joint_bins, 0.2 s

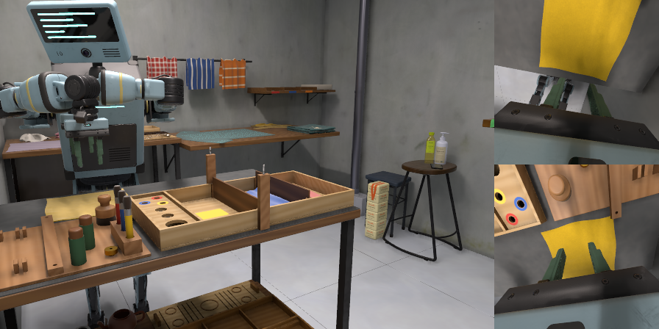R joints 123 10 -84 62 -90 98 46, 612 -60 161, 1 0 -100, 11 -99 0, 44. L joints 127 1 -86 94 -82 93 -80, 413 -80 164, 2 0 -100, 11 -99 0, 44. Torso joints 387. Base. Camera 1756 -54 377, -90 38 -21, 39 92 -1

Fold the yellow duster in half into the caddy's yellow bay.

116 131 123 134 121 116 130 101 116 127 117 129 117 119 127 101 128 128 128 128
